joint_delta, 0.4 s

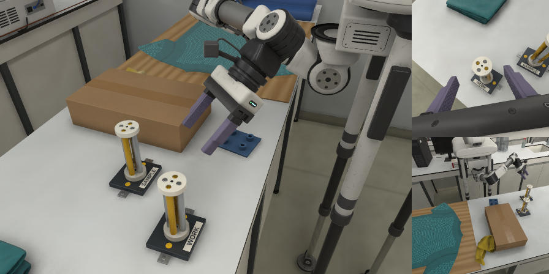R joints -2 113 -66 125 -101 93 85, 447 433 267, 49 49 -72, 72 -70 1, 78. Torso joints 648. Base. Camera 262 884 634, 28 -74 -61, -94 -35 -1

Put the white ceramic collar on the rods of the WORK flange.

done
